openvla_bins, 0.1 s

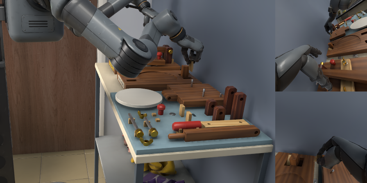R 220 -124 1286, 5 75 66, 100 1 -9, 0, tips 16 35 123, 24 55 124, 6 45 63, -14 42 57. L 82 -290 1580, 10 97 21, -74 -7 67, 96, tips 17 13 122, 29 -106 123, 6 -107 125, -18 -107 121. Base. Camera 1246, 6 -94 -34

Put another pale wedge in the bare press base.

131 130 143 128 128 128 0 128 128 128 128 128 128 128 128 128 128 128 128 128 128 128 128 128 128 255 128 128 128 128 128 128 128 128 128 128 128 128 128 128 128
